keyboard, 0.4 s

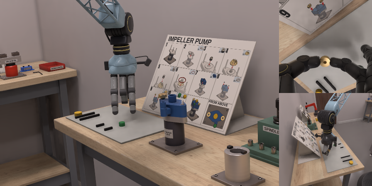R -82 431 1620, 0 100 0, -5 0 -100, 19, tips 0 -23 157, 30 94 176, 0 19 159, -30 95 176. Base. Camera 1334, -2 24 97, 100 8 0

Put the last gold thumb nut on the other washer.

> d17 r38 s36 x14
